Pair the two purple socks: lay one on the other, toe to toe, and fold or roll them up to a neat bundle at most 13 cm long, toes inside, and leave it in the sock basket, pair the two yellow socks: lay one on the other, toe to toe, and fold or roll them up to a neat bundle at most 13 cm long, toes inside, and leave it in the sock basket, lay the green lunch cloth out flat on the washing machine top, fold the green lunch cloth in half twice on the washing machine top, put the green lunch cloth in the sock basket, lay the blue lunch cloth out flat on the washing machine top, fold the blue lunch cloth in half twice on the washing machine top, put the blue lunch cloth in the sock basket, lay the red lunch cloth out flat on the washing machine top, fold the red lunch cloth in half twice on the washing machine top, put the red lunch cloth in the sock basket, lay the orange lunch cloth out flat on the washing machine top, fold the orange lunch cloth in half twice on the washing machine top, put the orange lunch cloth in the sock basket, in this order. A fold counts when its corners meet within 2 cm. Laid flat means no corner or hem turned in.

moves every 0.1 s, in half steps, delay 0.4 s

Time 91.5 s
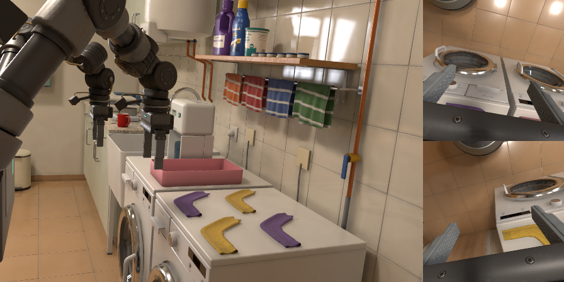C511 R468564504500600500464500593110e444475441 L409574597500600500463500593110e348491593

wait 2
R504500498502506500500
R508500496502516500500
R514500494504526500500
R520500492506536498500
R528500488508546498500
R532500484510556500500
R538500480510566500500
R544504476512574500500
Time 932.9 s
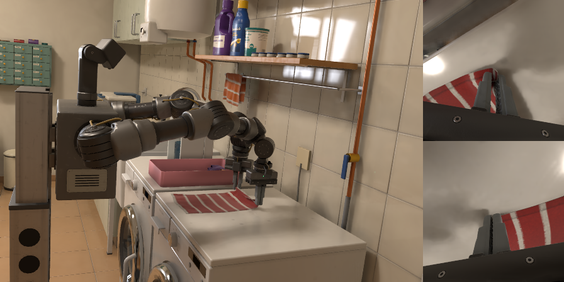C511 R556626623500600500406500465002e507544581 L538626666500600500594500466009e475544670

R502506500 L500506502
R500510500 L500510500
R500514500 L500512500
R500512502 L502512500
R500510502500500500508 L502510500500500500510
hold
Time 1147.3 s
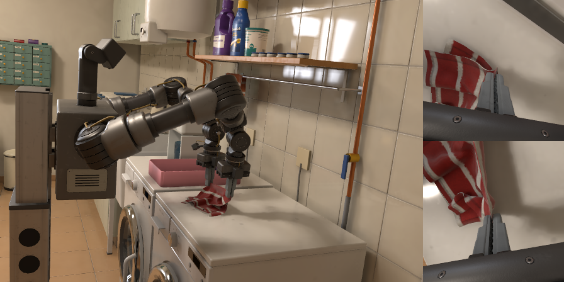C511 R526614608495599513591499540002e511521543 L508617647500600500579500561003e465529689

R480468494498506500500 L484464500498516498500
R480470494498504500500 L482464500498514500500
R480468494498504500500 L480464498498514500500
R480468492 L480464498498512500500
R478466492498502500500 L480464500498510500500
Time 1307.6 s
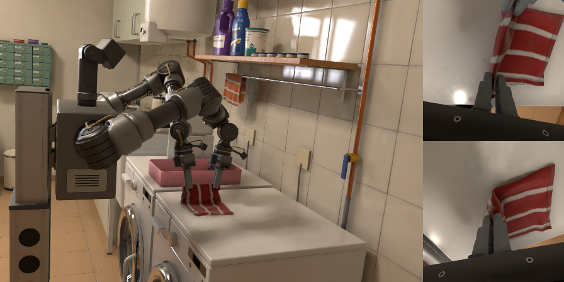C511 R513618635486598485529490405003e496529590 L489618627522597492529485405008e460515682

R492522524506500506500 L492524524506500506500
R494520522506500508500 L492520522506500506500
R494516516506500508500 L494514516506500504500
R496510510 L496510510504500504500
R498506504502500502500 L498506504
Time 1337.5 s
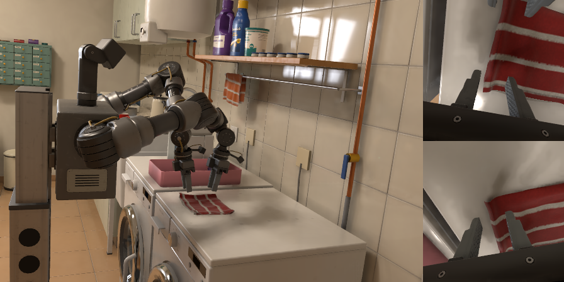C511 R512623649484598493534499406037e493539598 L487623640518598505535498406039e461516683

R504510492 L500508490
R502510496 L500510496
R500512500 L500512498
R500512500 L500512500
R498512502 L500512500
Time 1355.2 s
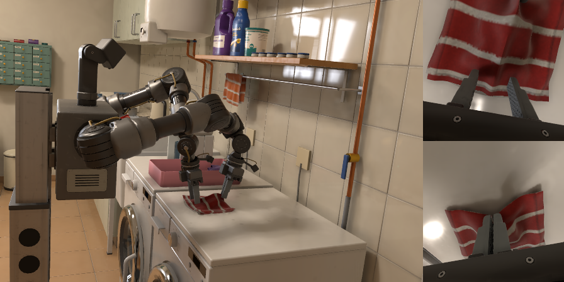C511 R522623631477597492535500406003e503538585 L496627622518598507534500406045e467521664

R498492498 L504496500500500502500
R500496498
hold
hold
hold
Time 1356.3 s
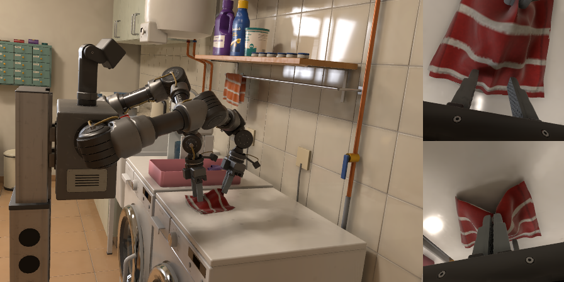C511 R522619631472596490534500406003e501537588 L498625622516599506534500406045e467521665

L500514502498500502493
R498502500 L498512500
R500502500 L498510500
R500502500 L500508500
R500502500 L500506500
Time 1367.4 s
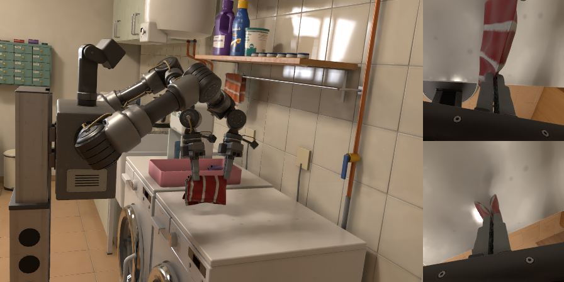C511 R522601611491594468533473410003e493515582 L496602601518596477533472410004e461513672

R506510480486500494500 L502510478486500496500
R504508486490500496500 L500508484490500496500
R502506490492500496500 L498506488492500498500
R500502494
hold
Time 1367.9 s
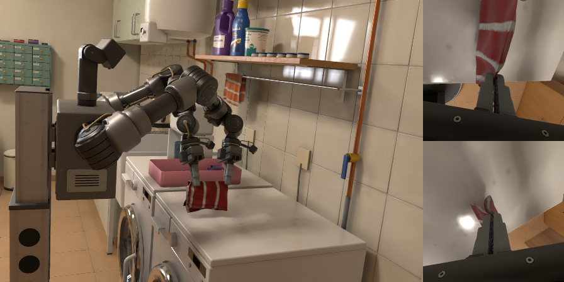C511 R523605605496589455531458415003e491518587 L497605595523590464531458415004e464519676

hold
R502500500
hold
hold
hold
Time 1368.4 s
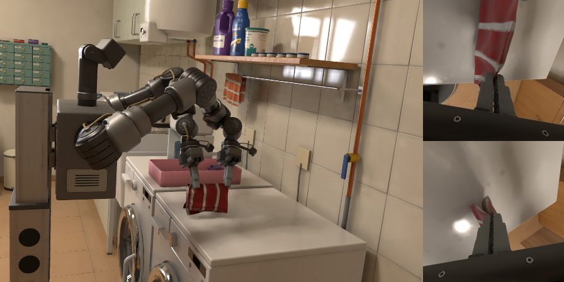C511 R523605603497588452530455416003e490518589 L496606594524589461531455416004e465521677

hold
hold
hold
hold
hold
hold
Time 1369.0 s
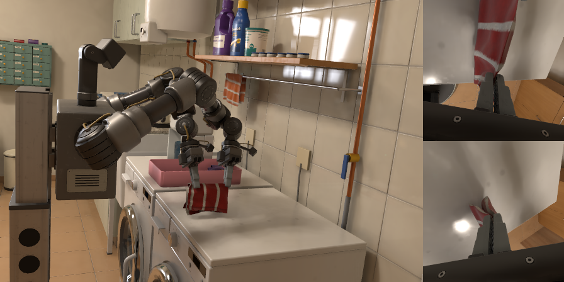C511 R523605603497588452530455416003e490519589 L497606594524589461531455416004e465521677

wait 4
R502504502 L498504500
R502510502498498498500 L498510500498500498500
R500514504 L498514502
R500514506498500498500 L496516504496502500500
R498512510 L494514508
R498510512 L494510512
R496508516 L492506514500500500500
R494508518 L490506516
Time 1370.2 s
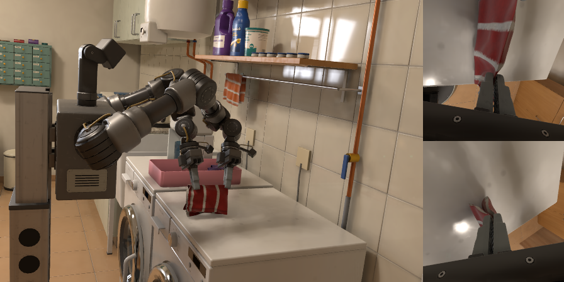C511 R523607603498587451531454417003e490520590 L497607594525588460531454417004e466522677

R492506522 L490508520
R492508524 L490508522
R492510524 L490510522
R494512524 L488510522
R492512524502498500500e498522516 L488512522502500502500e494498512
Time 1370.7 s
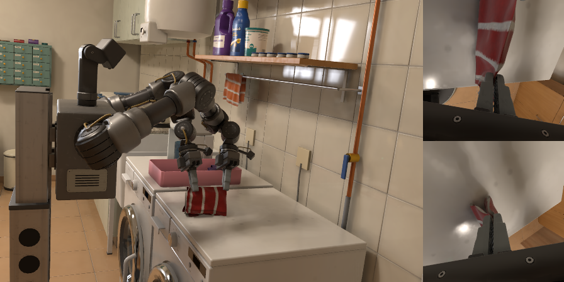C511 R522610607497587451530454417003e489523594 L495610597525588459530453417004e466525682

R492514524e502526512 L490514522504500502500
R492516524504500502500 L490516522504500502500
R494516522504500502500 L490518522504500502500
R494518524504500500500 L490518524504500502500
R492518524504500500500e504524506 L488520524506502502500
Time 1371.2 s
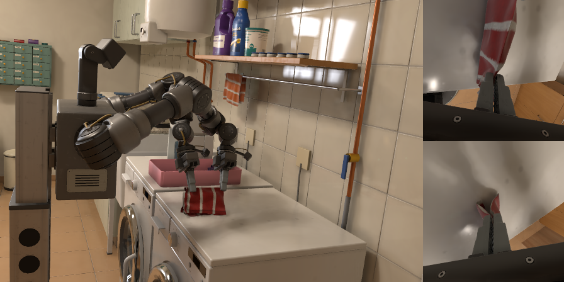C511 R520612613497587451531454416003e488528598 L493613603524588460531454417004e464525686

R492520522506500500500e510526506 L488520520
R494520520506500502500 L490520518504500502500
R496522520506500502500 L492522518506500502500
R494522520 L490522520506500504500
R494522520506498500500 L490524518506500504500
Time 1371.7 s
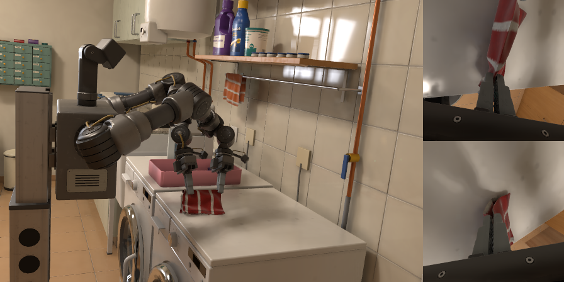C511 R518616618496589454531457415003e488532600 L491617609523590463531457415004e464527689

R494522520508498502500 L490524518506500504500
R496524518508500502500e508506494 L492526516508500502500
R496524516508500502500e506504496 L492524516508500502500
R496520514508500502500 L492520512506502502500
R498514510 L494514508504502502500
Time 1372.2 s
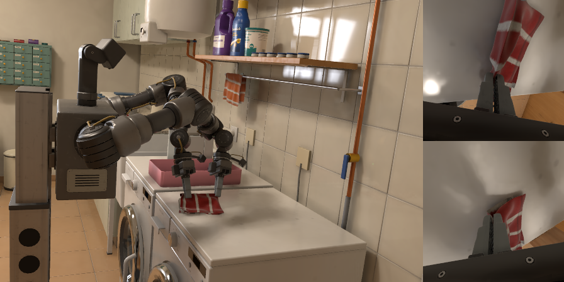C511 R516622623495591458532461413003e489537602 L489622613521592467532461414004e465529690

L496508504
L498504502502500502500
hold
hold
R500500502504500500510 L496502500502500502505
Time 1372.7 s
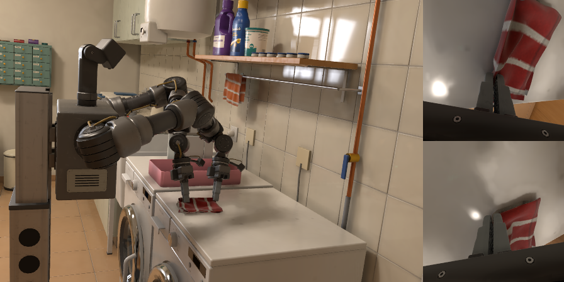C511 R515627627493593463533468411003e491539600 L488628617520594472532467411004e466531689

R500500504506500502511 L496502502506500502510
R500500506508500502500 L496500504510500504500
R498502506510500504508 L498500506512500504507
R496502506512500504500 L498500508512500504500
R496500508512500504506 L498500508512500504506
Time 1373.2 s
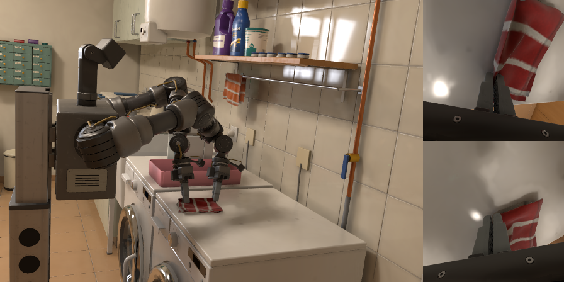C511 R515627627493593464532468411003e491539600 L488628617519594473532468411007e466531689

R496500508512500504500 L498500508510500504500
R496500508512500504507 L496500508512500504507
R496500508512500504500 L496500508512500504500
R498500508510500504500 L498500506510500504500
R500496506510500504500 L498496506508500504500
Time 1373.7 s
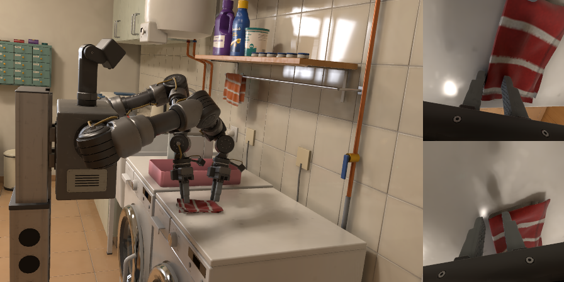C511 R514628629490596473533478408027e497537593 L487628619516597482533478408027e467527682

R498492504508500504500 L498492504508500504500
R498486502506500504500 L498486502508500502500e496480480
R498482502506500502503 L498482502506500502503e492476482
R498478502506500502500 L500478502506500502500
R498476502506500502500 L500478502506500502500
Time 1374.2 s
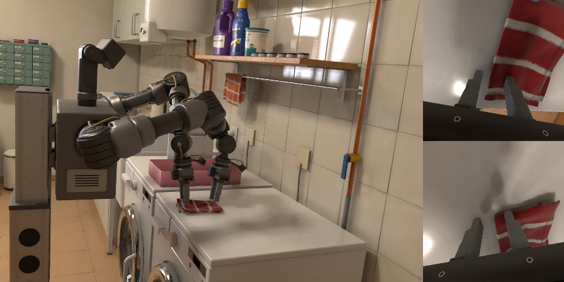C511 R514628631487597482534487407034e500537589 L486628621513599490534487407034e467525678

R500478500506500502500 L500478500506500502500
R500478498506500502500 L500478498506500502500
R502478494506500502500 L500478494506500502500
R502478492506500502500 L502478494506500502500
R504478492506500502503 L502480492504500502503
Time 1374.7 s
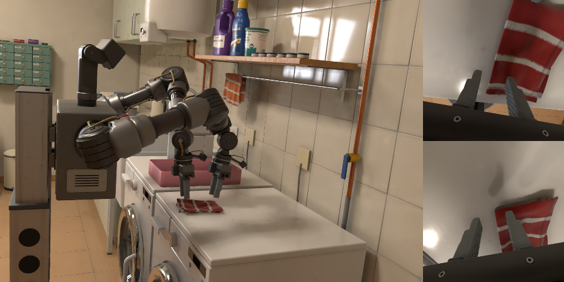C511 R513622631484598487534493406037e502533583 L486623621511599497534493406037e465519673

R504482492504500502500 L504480492504500502500
R502486494502500502500 L502486494
R500490496502500502500 L502490496
L500496498502500500500
L500498500
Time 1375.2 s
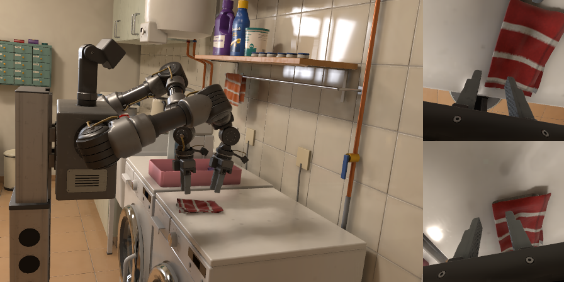C511 R514617630483598492534499406037e504530577 L487618620509600501534498406037e463515669

hold
hold
hold
hold
R500502494496500498500 L500502496496500498500
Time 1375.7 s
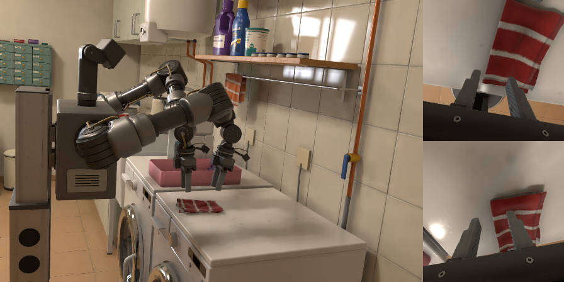C511 R514615629482598494534500406040e505529576 L487616619508600503534500406040e463514668

R500506490492500496500 L500506492492500496500
R500512484488500496500 L498512488488500494500
R498516478484500494500 L496516484484500494500
R498520472482500494500 L496518480482500492500
R498520474482500492500 L500518480482500492500
R500520478484500494500 L498520482486500494500
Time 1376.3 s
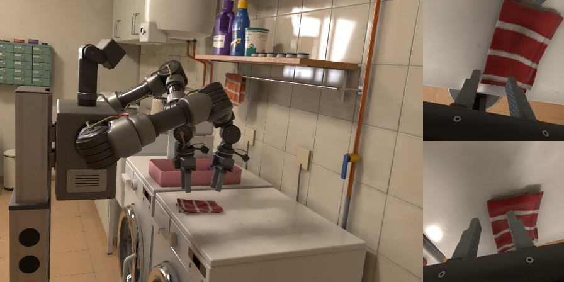C511 R514617627484598489534495406040e504529578 L487617618511599498534495406040e464516670

R500518486488500496500 L498518488490500496500
R500516492 L498516494494500496500
R500512498 L500512500
R498510502 L498510502
R498510504 L498510504
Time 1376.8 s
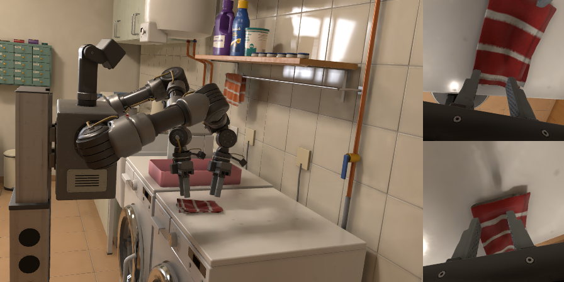C511 R514622621489596475534480408040e501531583 L486622613516598485534481408040e466522676

R498510506 L498510506
R498508508 L498508508
R496506510 L496508508
R496506508 L496506510
R496508508 L496506508
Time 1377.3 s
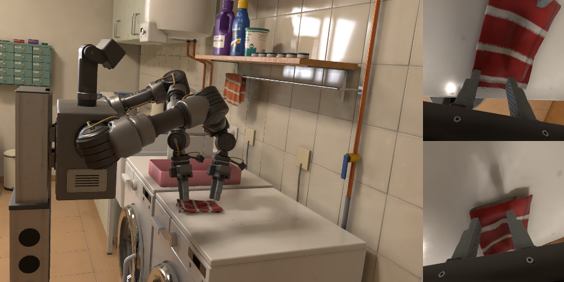C511 R513625622489596475533480408040e502533585 L486625614517597484533479408040e467524677

R498508508 L498506508
R498506508 L498506506
R498504506 L498506506e498496504
R498504504 L498506504
R498504502 L498504504
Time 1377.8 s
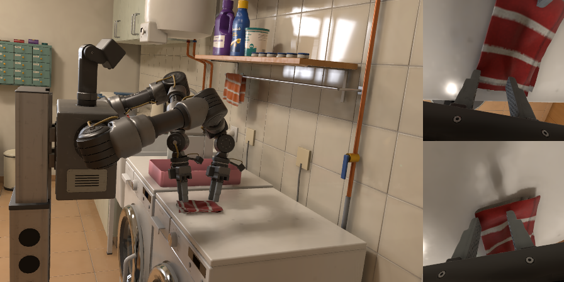C511 R513626624489596475533480408040e501535587 L485626616517597484533479408040e467526679

R498506502 L498504504
R498506504 L498504504
L498504502
hold
L500502500
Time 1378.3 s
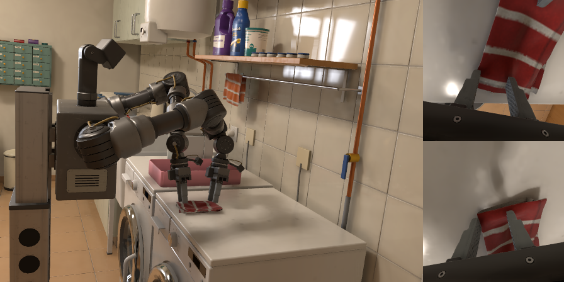C511 R512627625489596475533480408040e500536588 L485628617517597484533479408040e467526679

hold
R500502500
hold
hold
hold
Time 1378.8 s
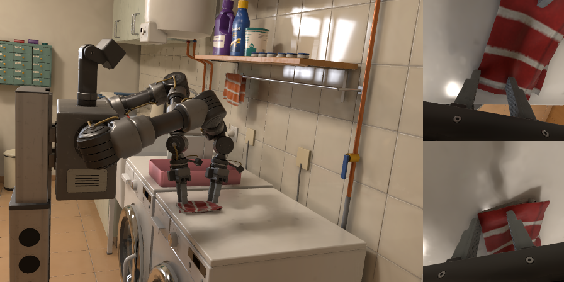C511 R512628625489596475533480408040e500536588 L485628618517597484533479408040e467526680

R500498500 L500498500
R500496500 L500496500
R500492500 L500494500
R498492500 L498492500
R500490500 L498490500
R500490500 L500490500
R502490498 L500490500
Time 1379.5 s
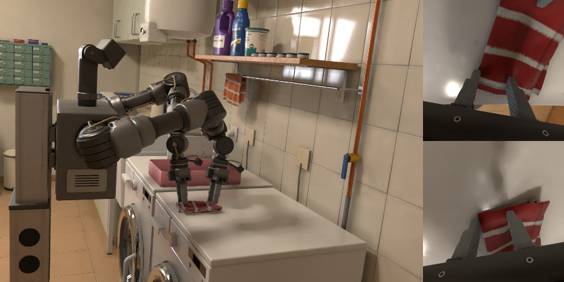C511 R512628626489596475533480408040e500536588 L485628618517597484533479408040e467526680

R502490496502502500500 L500488502502500502500
R502488494502506498500 L498486506504500504500
R504486492504508498500 L498482508508500504500
R504486490506510498500 L496482510510500504500
R506486486508512500500 L496480512510500504500
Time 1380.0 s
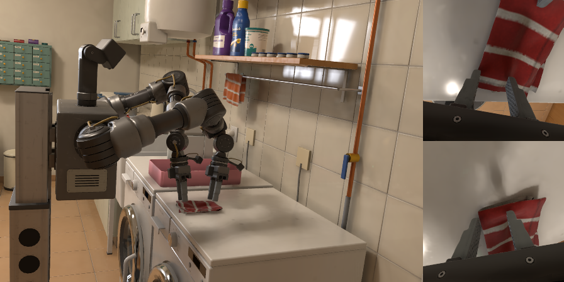C511 R512626625489596475533480408040e500535587 L485626618517597484533479408040e466524680

R508486484508514500500e518482458 L498480512510500504500
R510486484508514498500e516478458 L498480512512500506500
R508488482508516498500e514476456 L498482514512500506500
R508488482510518500500 L496482514510500506500
R510490480510518500500 L496486512510500504500
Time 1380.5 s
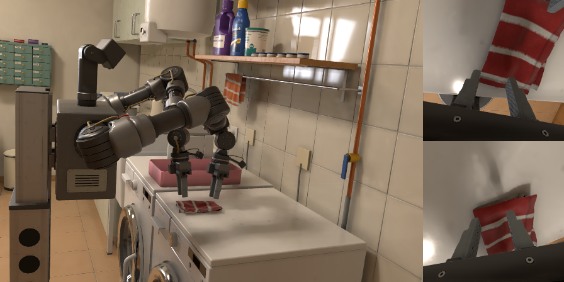C511 R513622623488597481525484405040e504531579 L484621620514599491534487407040e464519677

R510490482508518498500 L498486510508500504500
R508494482508518500500 L500492506506500502500
R508496482508520500500 L500494506504500502500
R506498480508520500500
R506500476506520498503
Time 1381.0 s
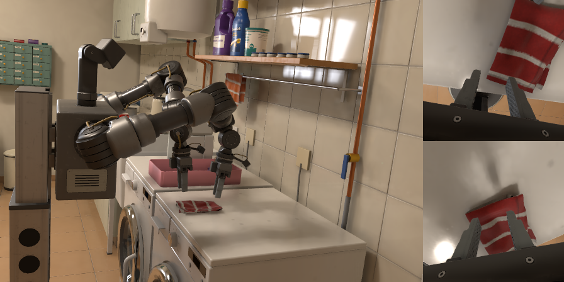C511 R516620619487599489512491401040e508528570 L483617624510600500534496406040e462515674

R502502474506524500500
R500500472506526500504
R498500470506528500500
R496500468506528498500
R494502468506530500500
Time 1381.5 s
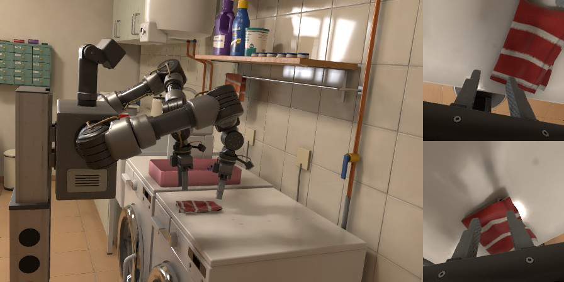C511 R518619614487599498495497400040e512529558 L483616625508600503534500406040e462514673

R492502468506532500503
R492502466506532500500
R490502466508532500500
R488502468508530500500e502506442
R486502470506530502503
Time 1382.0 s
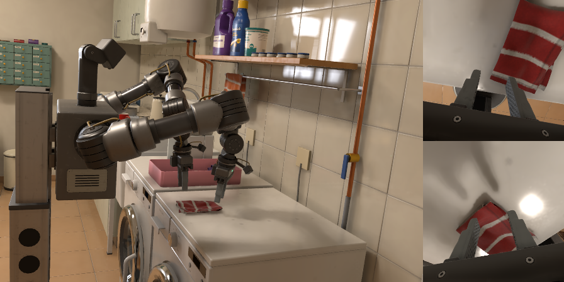C511 R517619605488599507468503405047e516532540 L483616625508600503534500406040e462514673

R486502476506530502500
R486504478508528502503
R486504480510528504500
R482504480510528508503
R478506480510528510500
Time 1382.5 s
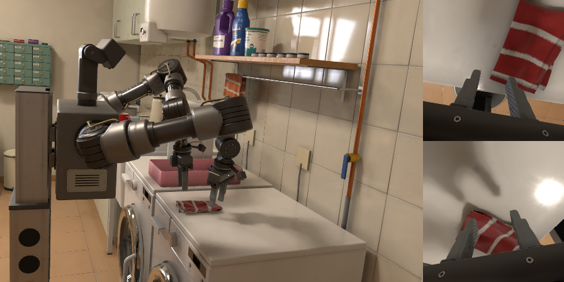C511 R514620597491598516443508418050e517534526 L483616625508600503534500406040e462513673

R474506480510528514504
R474508482512530516500
R472510482512530518503
R472510482512528518500
R474508484512526516503
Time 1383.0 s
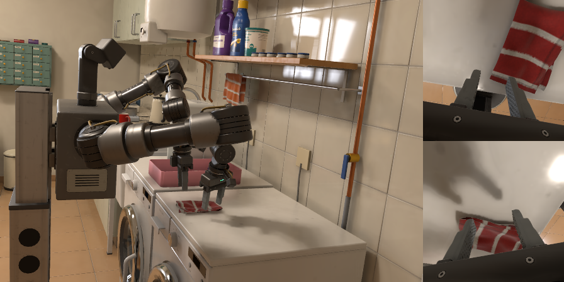C511 R509621592492596526424511436060e516540513 L483616625508600503534500406040e462513673

R476508486510522514500
R480506490508518514504
R484504494508514510500
R490504496506508506500
R494502498502504504500
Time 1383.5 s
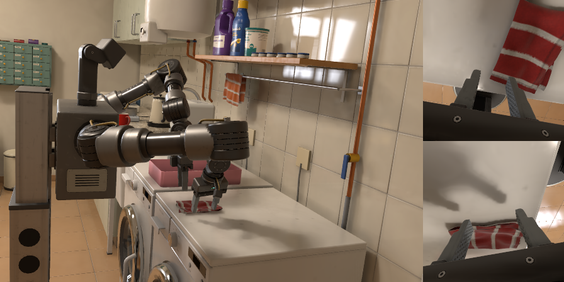C511 R503623588486591539410505457066e514547500 L483616625508600503534500406040e462513673

hold
hold
hold
hold
R502498498e498492500 L500500500500496500500
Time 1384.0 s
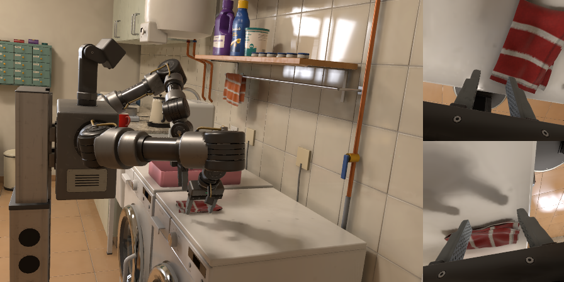C511 R500624586484588544406500466070e512550495 L483616624508600503534500406040e462513673

R502496498 L502500500500492500500
R504494496498500498500 L506500498498488502500
R504490494496500498500 L510500498496482502503
R506486492494500498500 L514500498496474502500
R506484490494500498500 L516500498496470502500
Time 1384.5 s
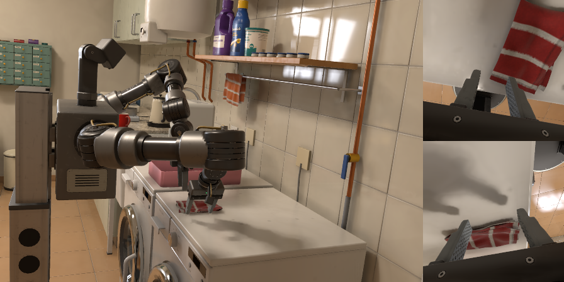C511 R500624586484588544406500466070e512549495 L484616625508600503537500407040e462514673

R508484488494500498500 L518500496496468502500
R510482486494500498500 L520500496494464504500
R510482488494500498500 L522500496494462504500e504508502
R510480488492500498500 L522500498494462504500
R508480488492500498500 L522500496496462504500
